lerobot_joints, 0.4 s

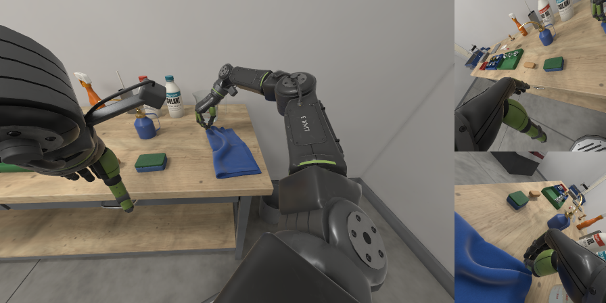R joints -59 126 46 52 151 -75 -76, 546 -435 62, 1 1 -100, 49 87 1, 0, tips 15 39 123, 21 50 124, 4 49 125, -12 51 122, -28 53 109. L joints 128 10 -87 110 -88 93 -79, 357 -55 165, 0 0 -100, -100 0 0, 96, tips 15 12 123, 21 -106 124, 4 -106 125, -13 -107 122, -28 -104 102. Torso joints 315. Head -47 39. Camera 80 -66 395, 53 -57 -63, -73 -68 0
{"right_j1.pos": -58.8, "right_j2.pos": 126.2, "right_j3.pos": 45.6, "right_j4.pos": 52.1, "right_j5.pos": 151.3, "right_j6.pos": -75.2, "right_j7.pos": -75.7, "right_grip.pos": 0, "right_thumb_x.pos": 15.0, "right_thumb_y.pos": 39.2, "right_thumb_z.pos": 122.8, "right_index_x.pos": 20.7, "right_index_y.pos": 49.8, "right_index_z.pos": 124.4, "right_middle_x.pos": 3.8, "right_middle_y.pos": 49.1, "right_middle_z.pos": 124.6, "right_ring_x.pos": -12.1, "right_ring_y.pos": 50.7, "right_ring_z.pos": 121.6, "right_little_x.pos": -27.8, "right_little_y.pos": 52.9, "right_little_z.pos": 109.2, "left_j1.pos": 128.2, "left_j2.pos": 9.8, "left_j3.pos": -86.6, "left_j4.pos": 110.3, "left_j5.pos": -87.7, "left_j6.pos": 93.0, "left_j7.pos": -79.4, "left_grip.pos": 100, "left_thumb_x.pos": 15.0, "left_thumb_y.pos": 12.0, "left_thumb_z.pos": 123.1, "left_index_x.pos": 21.1, "left_index_y.pos": -105.6, "left_index_z.pos": 124.2, "left_middle_x.pos": 3.9, "left_middle_y.pos": -106.2, "left_middle_z.pos": 125.3, "left_ring_x.pos": -12.6, "left_ring_y.pos": -106.9, "left_ring_z.pos": 121.5, "left_little_x.pos": -28.2, "left_little_y.pos": -104.4, "left_little_z.pos": 102.2, "t1.pos": 314.8, "pan.pos": -47.1, "tilt.pos": 38.8}

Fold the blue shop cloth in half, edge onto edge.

{"right_j1.pos": -59.8, "right_j2.pos": 125.7, "right_j3.pos": 46.3, "right_j4.pos": 49.3, "right_j5.pos": 151.7, "right_j6.pos": -79.2, "right_j7.pos": -79.8, "right_grip.pos": 48, "right_thumb_x.pos": 14.9, "right_thumb_y.pos": 17.1, "right_thumb_z.pos": 124.7, "right_index_x.pos": 20.8, "right_index_y.pos": 77.7, "right_index_z.pos": 126.2, "right_middle_x.pos": 3.7, "right_middle_y.pos": 77.8, "right_middle_z.pos": 125.6, "right_ring_x.pos": -12.3, "right_ring_y.pos": 76.9, "right_ring_z.pos": 121.9, "right_little_x.pos": -28.0, "right_little_y.pos": 79.2, "right_little_z.pos": 109.4, "left_j1.pos": 128.2, "left_j2.pos": 9.8, "left_j3.pos": -86.6, "left_j4.pos": 110.3, "left_j5.pos": -87.7, "left_j6.pos": 93.0, "left_j7.pos": -79.4, "left_grip.pos": 100, "left_thumb_x.pos": 15.0, "left_thumb_y.pos": 12.0, "left_thumb_z.pos": 123.1, "left_index_x.pos": 21.1, "left_index_y.pos": -105.6, "left_index_z.pos": 124.2, "left_middle_x.pos": 4.0, "left_middle_y.pos": -106.2, "left_middle_z.pos": 125.3, "left_ring_x.pos": -12.6, "left_ring_y.pos": -106.9, "left_ring_z.pos": 121.5, "left_little_x.pos": -28.2, "left_little_y.pos": -104.4, "left_little_z.pos": 102.2, "t1.pos": 314.8, "pan.pos": -47.1, "tilt.pos": 38.8}
